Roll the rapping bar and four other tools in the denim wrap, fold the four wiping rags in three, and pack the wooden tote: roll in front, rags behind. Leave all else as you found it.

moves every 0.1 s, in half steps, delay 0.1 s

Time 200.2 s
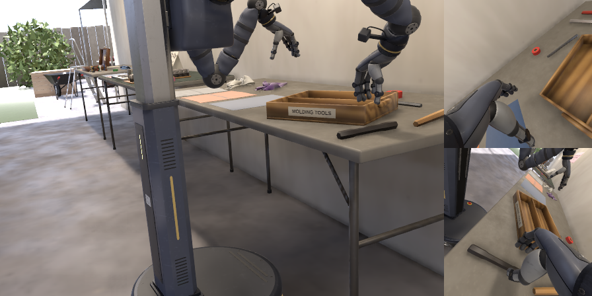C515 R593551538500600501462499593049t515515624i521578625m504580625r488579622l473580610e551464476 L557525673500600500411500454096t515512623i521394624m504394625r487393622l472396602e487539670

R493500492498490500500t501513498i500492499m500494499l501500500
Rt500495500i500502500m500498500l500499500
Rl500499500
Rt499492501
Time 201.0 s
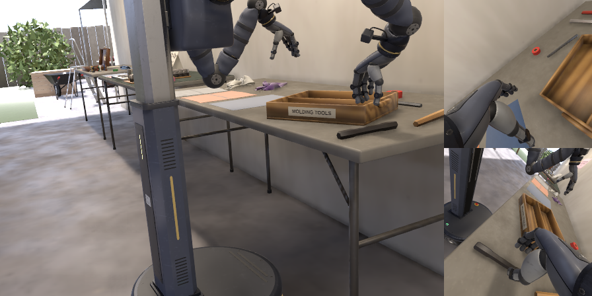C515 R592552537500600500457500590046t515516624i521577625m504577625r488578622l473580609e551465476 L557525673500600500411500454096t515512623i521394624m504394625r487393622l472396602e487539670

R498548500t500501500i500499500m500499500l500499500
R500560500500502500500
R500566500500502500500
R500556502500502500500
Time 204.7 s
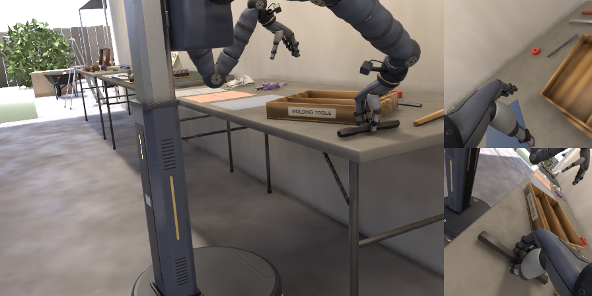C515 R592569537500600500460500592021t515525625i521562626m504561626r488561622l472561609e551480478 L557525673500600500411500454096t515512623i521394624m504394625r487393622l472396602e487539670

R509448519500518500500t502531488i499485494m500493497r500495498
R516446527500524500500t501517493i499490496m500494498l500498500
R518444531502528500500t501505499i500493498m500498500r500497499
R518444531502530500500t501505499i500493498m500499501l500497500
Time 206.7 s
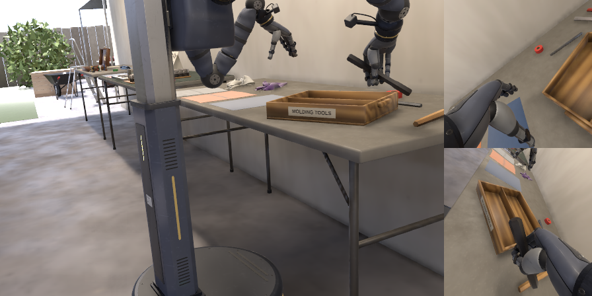C515 R602542556500600501500499600000t516546621i522554625m504550623r487556621l472555609e556462480 L554525677500600500413500450096t515512623i521394624m504394625r487393622l472396602e485539671

Ri498488495r500499500 B508500559
B509501567
R498500502 L498500502 B509501573
B510501577
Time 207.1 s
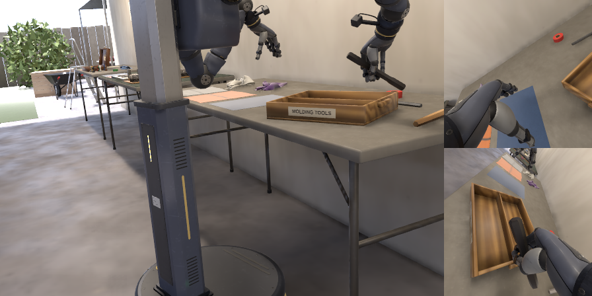C515 R608542582500600501483500599000t516546621i521554625m504550623r487556621l472555609e576463498 L541525692500600500423500436096t515512623i521394624m504394625r487393622l472396602e473539675

B510501579
B511501579
Rl501500500 B510501577
Ri499487495 B510501573
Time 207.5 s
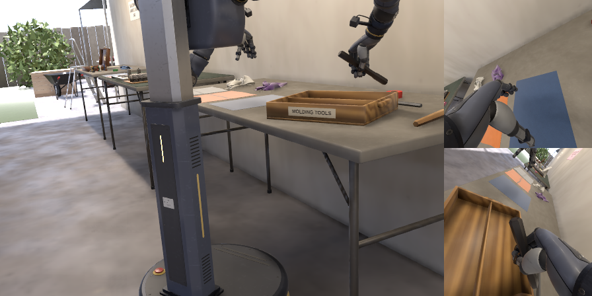C515 R610542618500600500461500592000t516546621i521554625m504550623r487556621l472555609e597463528 L518525709500600500440500420096t515512623i521394624m504394625r487393622l472396602e457539676

B509501567
Rt502516493 B508501559
L500500498 B506500550
B505500540
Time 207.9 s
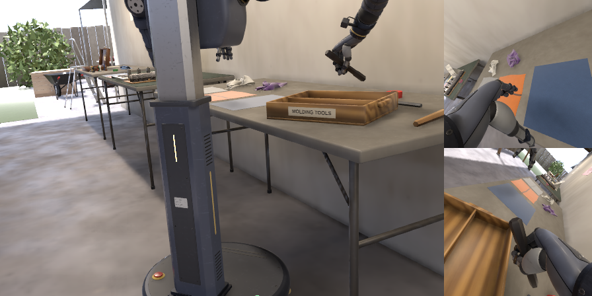C515 R604542648500600500443500582000t516546621i522553625m504550623r487556621l472555610e610463558 L496525719500600500457500410096t515512623i521394624m504394625r487393622l472396602e443539674

R500498496t502516492i498487494 B504500529
B502500517
R502500496i498486494 L504500500
hold
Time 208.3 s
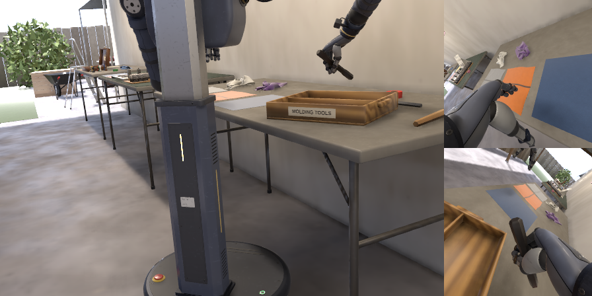C515 R600542661500600500436500577000t516546621i522554625m504550623r487556622l472556610e614463572 L486525722500600500466500406096t515512623i521394624m504394625r487393622l472396602e436539673

hold
hold
Rt502516492 L498500500
Rr501499500
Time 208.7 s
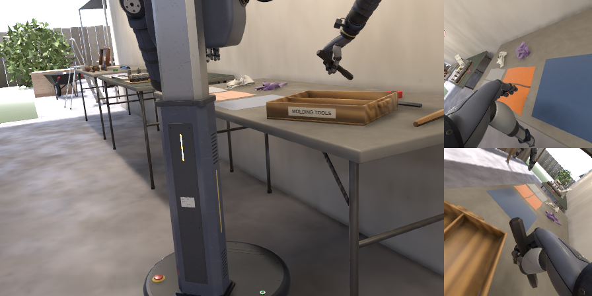C515 R600542660500600501436500577000t516546621i521554625m504550623r487556622l472556610e614462572 L486525722500600500466500406096t515512623i521394624m504394625r487393622l472396602e437539673

hold
hold
R492500507500504500500 L496498504e492496507
R483500515500510498500 L493498513500502500500e481492515
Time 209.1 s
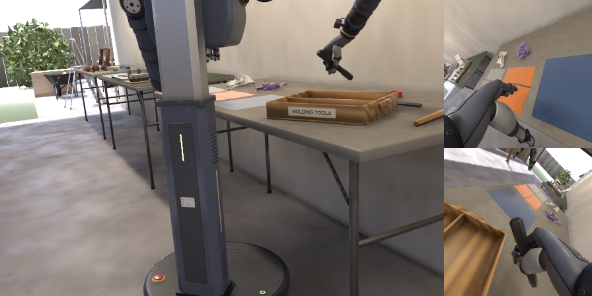C515 R600542660500600501436500577000t516546621i521554625m504550623r488556622l472556610e614462572 L486525722500600500466500406096t515512623i521394624m504394625r487393622l472396602e437539673

R468500526500518496500t503517492 L486496523500506500500e468488526
R454500535500526496500 L480496532500508500500e456484533
R445498544502530494500t503518491i498484493m501498499 L475494536500508500500e452480534
R444498550502532494500 L473494540500508500500e460484525
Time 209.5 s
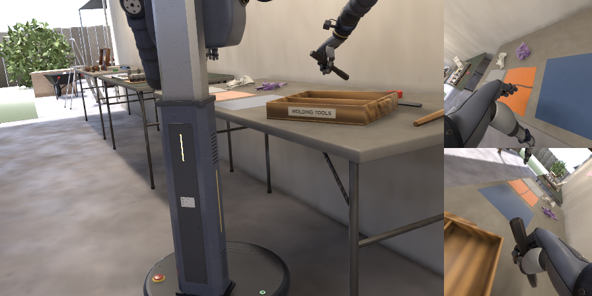C515 R594542665502600500446501584000t516546621i521554625m504550623r488556622l472556610e614467572 L484524726500600500462500407096t515512623i521394624m504394625r487393622l472396602e430537678

R444500552502534494500t504521489i500483493m501497499 L475494540500508498500
R444502552502536494500t505523487i502482492m500496498 L477496542500510498500
R442500550502534494500t505524486i500480491m500495498 L475494542500510500500
R442500550502534494500i493482490r500497499 L473494542502508500500
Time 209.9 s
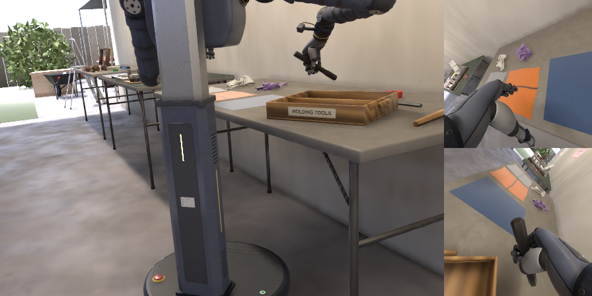C515 R582542676506600499468502595000t517549620i526550625m505550623r488557622l472556610e613488579 L478523735500600500456500410096t515512623i521394624m504394625r487393622l472396602e424534682

R442500552502534494500t502511494i495493496r500495498l501497499 L473494540502508500500
R442502552502534494500t504511495i497490496 L475496540500508500500
R442502552502534494500 L475494540500510500500
R442502552502534494500i498489495 L475496540500510500500
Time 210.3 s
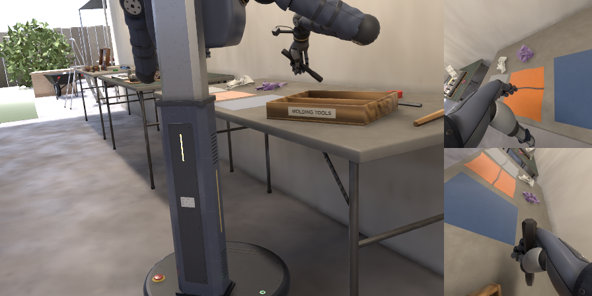C515 R569543687510600498492502600000t514554618i522548623m504549623r488555621l471555609e606509594 L473522743500600500451500413096t515512623i521394624m504394625r487393622l472396602e420531685

R442500550501534492500t506512494i499487493m501495497 L475496540500508500500
R443500548499534492500 L475494540500508500500
R443500548500532494500i498489494 L473494542502508500500
R443502548502532494500i496492497 L475494542502508500500
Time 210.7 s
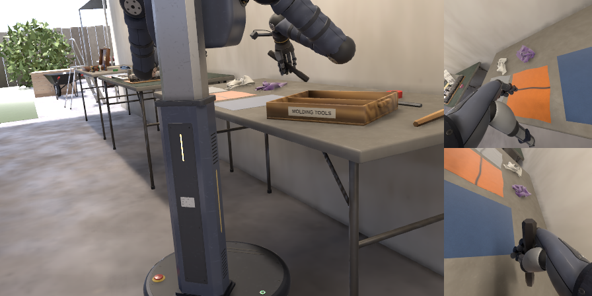C515 R557543697514599496518502598000t515554618i523546623m504549623r488554621l470554609e593522615 L467521752500600500445500417096t515512623i521394624m504394625r487393622l472396602e417527689

R439508545499532492500t503512494 L475496542500510500500
R435516539497532492500t504511494i497489495 L477498542500510500500
R432524533497532492500t505509496m501496498r500499500 L477498542502510498500
R430532529497534492500t505503499i500491496m501497499 L479498542500510500500
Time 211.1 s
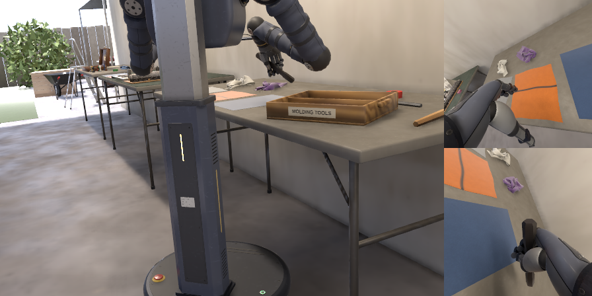C515 R544545707517598491541501591000t513555618i520548624m503550623r488554621l470555609e577527633 L462520761500600500439500421096t515512623i521394624m504394625r487393622l472396602e415523693

R428536527495532492500i501490495 L481498541500510500500
R426536527495532492500t506506497i500490495m501496498e384518537 L483498541500512500500
R428536525495532492500t504509496i498491496m501495498r500498499e357528516 L481498543502512500500
R429538519494532494500t504512494m501495497e360520510 L481498545502510500500
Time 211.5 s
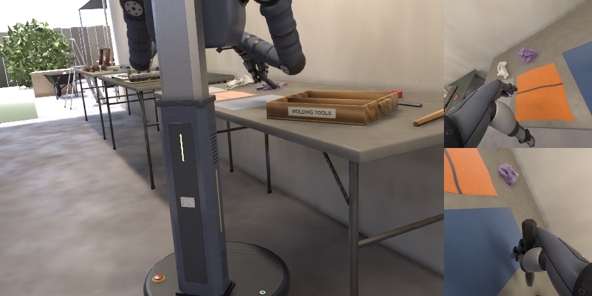C515 R530552713519597484562501579000t515554618i523547623m504549624r488554622l470554609e556531644 L458520770500600500433500426096t515512623i521394624m504394625r487393622l472396602e414518697

R439542516496528494500i497491495e405498517 L481500543500510500500
R455544515498522494500i497489495e448482526 L483500543500512500500
R475546512498512496500i498488494l504498499e481482519 L485500541502510500500
R488544507500506498500i499487494m501494497e499490512 L487500537502510500500
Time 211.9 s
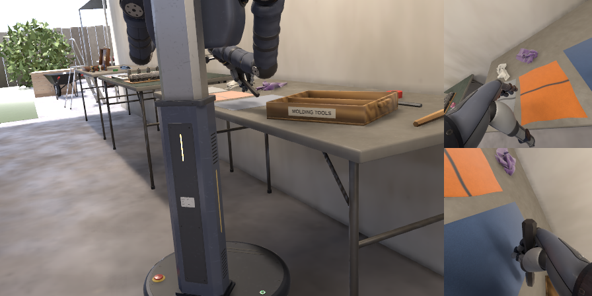C515 R516561717519595477577500564000t514555618i521548624m504550624r487554621l470555609e534531647 L454520780500600500427500432096t515512623i521394624m504394625r487393622l472396602e414512702

R494534500i499486493e506496506 L488500527
R498520500e508498503 L491498517500504500500
R500510500t505508496i499490495m501495497r500499500l504498499e506498502 L497498508
Rt503503499i498495498m501497498r499500500l504499500
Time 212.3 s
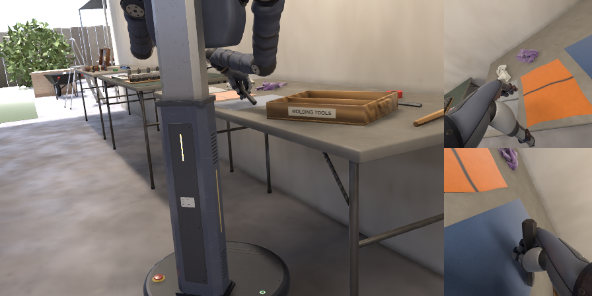C515 R515568718520595476579499562000t514555618i522547624m504550624r487554621l470555609e534529649 L451520786500600500423500436096t515512623i521394624m504394625r487393622l472396602e415507705

Ri498496498
hold
Ri498493497
R500504498500500502500l504498499
R498506498m500496498e508498503
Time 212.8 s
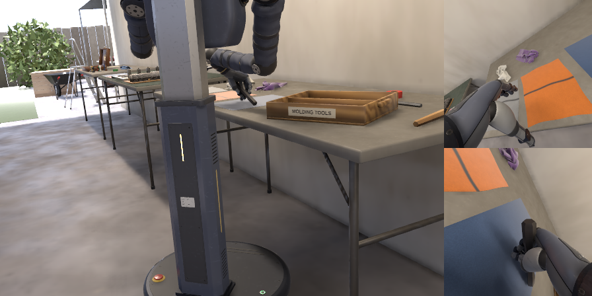C515 R515568718520595476578500562000t514555618i522548624m504550624r486555622l470555609e534529649 L451520787500600500423500436096t515512623i521394624m504394625r487393622l472396602e415507705

R498508498e510496505
R500510500t503505498i498491496e510496505
R500498500t502508496i498490495m501495497r502496499l501499500e500500500
R502494500t502509496i498489495e498504496
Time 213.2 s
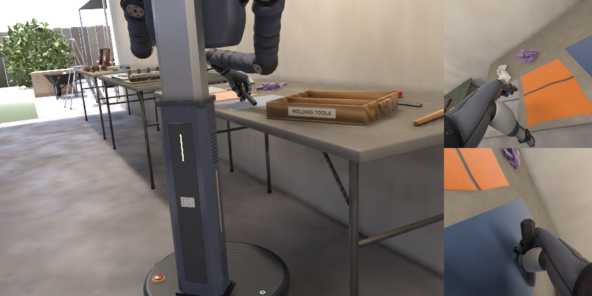C515 R514570717520595475578500562000t514555618i521548624m503550624r486554622l469556609e536528651 L451520787500600500423500436096t515512623i521394624m504394625r487393622l472396602e415507705

hold
Rt503509496i499488494l503497499
Ri500486493m502494497r499499500l504496499
Ri499489495
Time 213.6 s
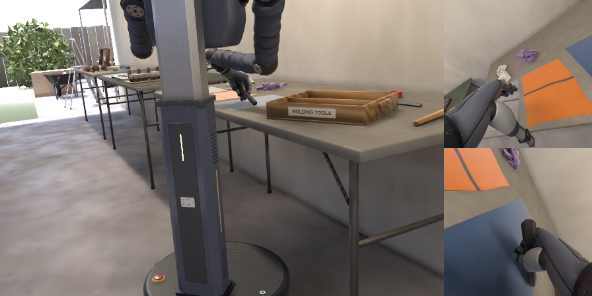C515 R514569717519595476578500562000t513555618i521547624m503550624r488551621l468556609e536529650 L451520787500600500423500436096t515512623i521394624m504394625r487393622l472396602e415507705

Rt501507497i497496498m501496498l503498500
R500500500t500502499i499499499m500499499r501500500l501500500
Rt500499500i500500499m499501500r501501500l500502500
Rt500497501i501501500m499502500r500502500l500502500
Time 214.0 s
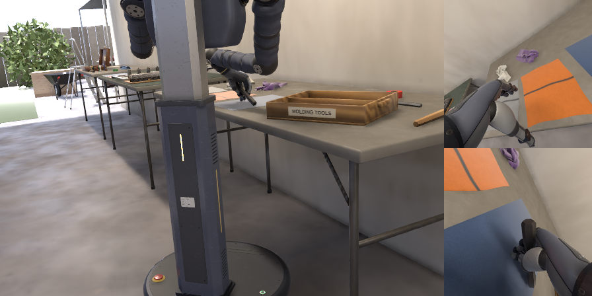C515 R514569717519595476578500562000t514555618i522548624m504550624r487551621l468555609e536529650 L451520787500600500423500436096t515512623i521394624m504394625r487393622l472396602e415507705

Rt500497501m500502500r500503500l500502500
Ri500502500
Rt500496501i500501500
Rt500495501
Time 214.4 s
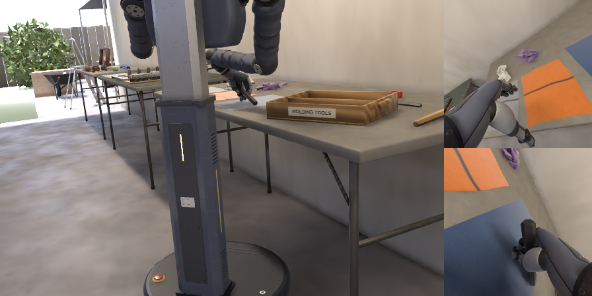C515 R514569717519595476578500562000t514555618i523548623m503552624r488554621l467558610e536529650 L451520787500600500423500436096t515512623i521394624m504394625r487393622l472396602e415507705

Rt500492502i501503500m500503500r500502500l501503499
Rt499491502
Rt499491503
Rt499490504
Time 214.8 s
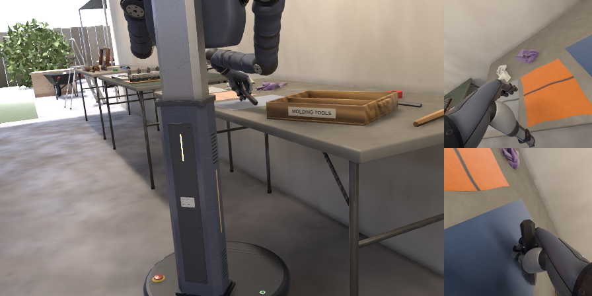C515 R514569717519595476578500562000t515555616i523548622m503552623r488556621l468560609e536529650 L451520787500600500423500436096t515512623i521394624m504394625r487393622l472396602e415507705

Rt499483506i502508502m500507501r500503500l501503500
Rt500474508i500510503m500508502r500504500l503502501
Rt500471509i500511503
Rt501476508i499510503l503500500
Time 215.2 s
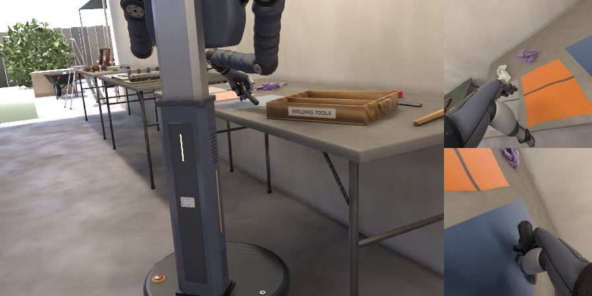C515 R514569717519595476578500562000t514551617i524550622m503555623r488559621l469563609e536529650 L451520787500600500423500436096t515512623i521394624m504394625r487393622l472396602e415507705

Rt501493502i498506501m501503501r500503500l502502500
hold
Ri498504500m500504500r500504500l501503500
Rm500503500
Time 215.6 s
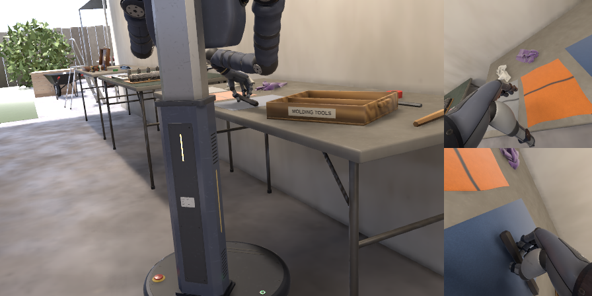C515 R514569717519595476578500562019t515527625i522561625m504561625r488562621l472565609e536529650 L451520787500600500423500436096t515512623i521394624m504394625r487393622l472396602e415507705

Rt500498500i499504501m500504500r500503500l500504500
Ri500503500l500503500
hold
hold
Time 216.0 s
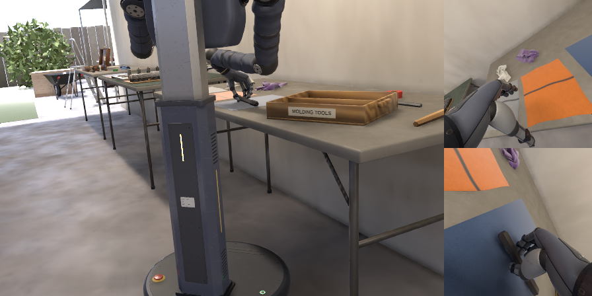C515 R514569717519595476578500562025t515526625i521566626m504566625r488566621l472568609e536529650 L451520787500600500423500436096t515512623i521394624m504394625r487393622l472396602e415507705

Ri500502500m500502500r500503500l500502500
hold
hold
hold
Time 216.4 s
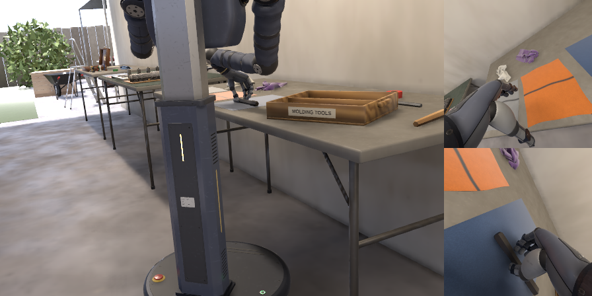C515 R514569717519595476578500562027t515526625i521568625m504568626r488568622l472570609e536529650 L451520787500600500423500436096t515512623i521394624m504394625r487393622l472396602e415507705

Rt500499500i500501500m500501500r500501500l500501500
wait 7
R502500498502502502500t500499500i500501500m500501500l500501500
R504500496504504504500r500501500e514502499
R505500492508508505500e524502498
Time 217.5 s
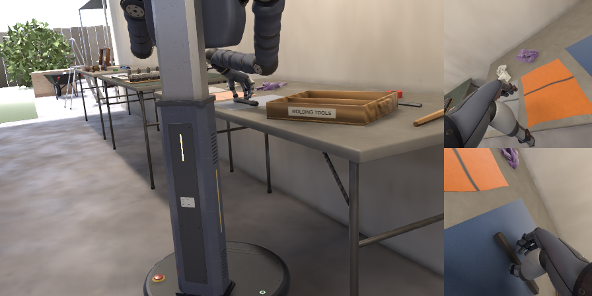C515 R515569717518596477579500561030t515525625i521569625m504569626r488570622l472572609e536529650 L451520787500600500423500436096t515512623i521394624m504394625r487393622l472396602e415507705

R507500487513510507500t500498500i500501500m500501500l500501500e530502494
R507502485515512509500e533504490
R507504485515514509500i500501500m500502500r500501500l500502500e533504490
R507504485517514509500i500501500e533504490
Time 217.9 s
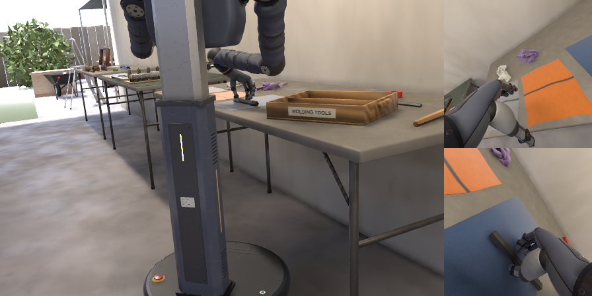C515 R515570715511598485584499555033t515523625i521570625m504570626r488571622l472573609e542530648 L451520787500600500423500436096t515512623i521394624m504394625r487393622l472396602e415507705

R509502485517514511500t500499500i500502500r500502500e533504488
R509504485515514511500i500501500e527510482
R507504485513512509500
R505502490510508505500
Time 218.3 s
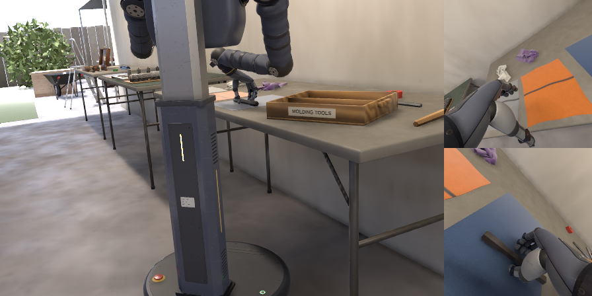C515 R517571712503600496589499546035t515522625i521572625m504572626r488573622l472574609e548531645 L451520787500600500423500436096t515512623i521394624m504394625r487393622l472396602e415507705

R504500494506506504500
R502500498
hold
hold
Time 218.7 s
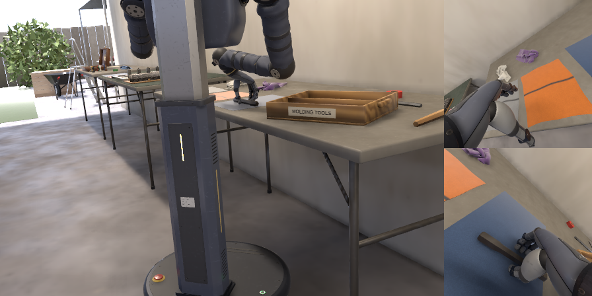C515 R518571711500600499590500543035t515522625i521572625m504572626r488573622l472574609e550533643 L451520787500600500423500436096t515512623i521394624m504394625r487393622l472396602e415507705

Rt500506500i500492500m500494500r500492500l500495500
Ri500490500r500489500
Rt500506500i500495500m500494500r500495500l501495500
Rt500505500i500496500m500494500r500496500l501495500
Rt501507498i500497499m500498499r500496500l500493500
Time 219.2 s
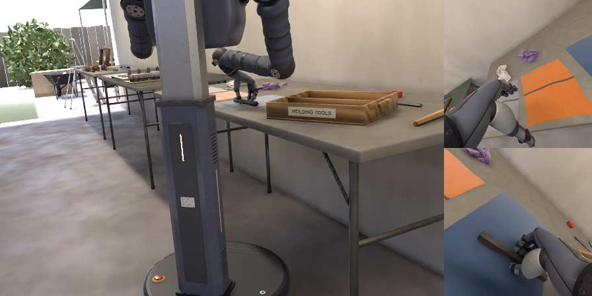C515 R517571711501600499590500543023t515527625i521565626m504566626r488565622l472569609e550533643 L451520787500600500423500436096t515512623i521394624m504394625r487393622l472396602e415507705

Rt502518494i500490497m500496498
Rt503528489i499486495m500494497r500496499
Rt502525490r500496498
Rt502526490i499483494m500492497r500495498l500498500
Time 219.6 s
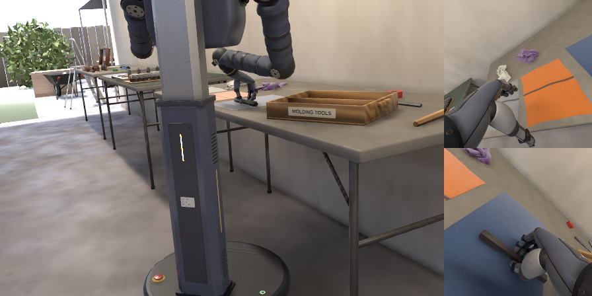C515 R517571711501600499590500543019t516530624i521564625m504564625r488562622l472562609e550533643 L451520787500600500423500436096t515512623i521394624m504394625r487393622l472396602e415507705

Rr500496499
Rt501523492
Rt501522492
Rt500521493i500485495m501494498
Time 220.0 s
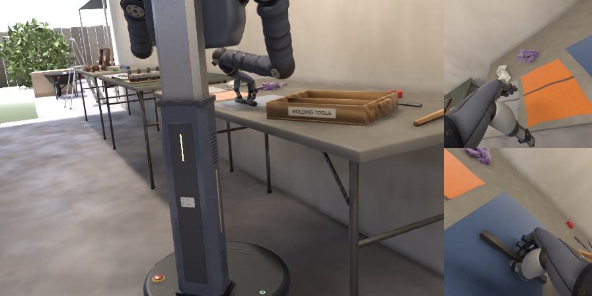C515 R517570712501600499590500543018t516531624i521564625m503564625r487561621l472561609e550533643 L451520787500600500423500436096t515512623i521394624m504394625r487393622l472396602e415507705

Rt500519494
Rt500518494i500487496m501495498
Rt500517494r501498499
Ri499488496m500496498
R500500500t499516495
R498496504502502502500t499517494r500499500
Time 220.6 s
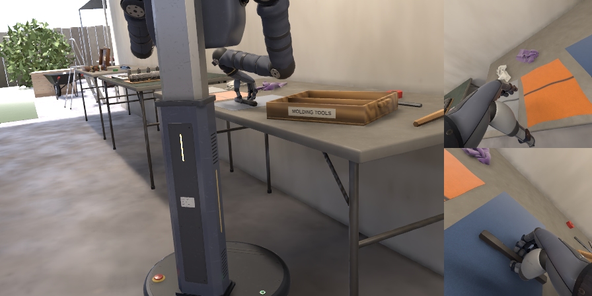C515 R518570712501600499590500543018t516530624i521564625m504564625r488560621l472561609e550533643 L451520787500600500423500436096t515512623i521394624m504394625r487393622l472396602e415507705

R495494510t499519494i500487496m500495498
R491494517500502500500t500520494i500487496
R491496521500502500500t501521493i500486495m500494498r500497499
R489506521t503512496i499491498r500498499l501499500e491486519
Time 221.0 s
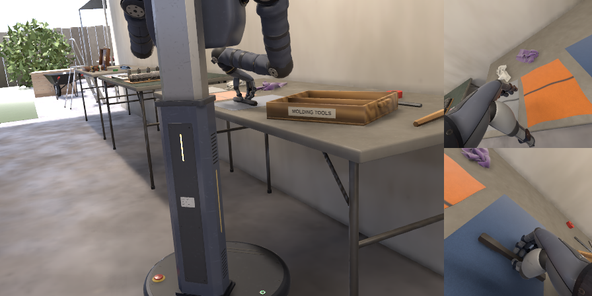C515 R516568714500600500591500541007t514538622i521559624m504561624r488560621l472561609e548532645 L451520786500600500423500436096t515512623i521394624m504394625r487393622l472396602e415507705

R491512519t503505499i499495499m500498500r500499500e495486518
R493516515t503499501i500498500m500499501r500501500e499490514
R497518508i500499500m500500501l500499500e501496508
Re502500502
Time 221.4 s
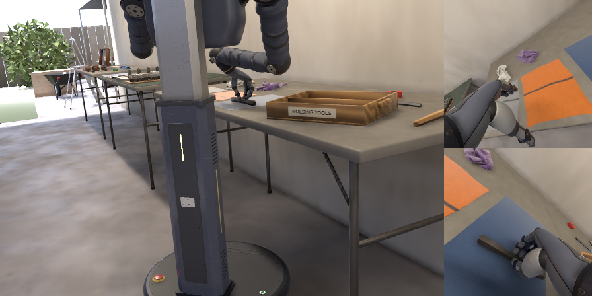C515 R515569718500600501591500541011t514535623i521560625m504562625r488560621l473560609e547529648 L451520786500600500423500436096t515512623i521394624m504394625r487393622l472396602e415507705

Rt501503499r500501501
Rr500501501
Rt501502499
R500500500500500500500t500501500i500498499m500499499r500499500
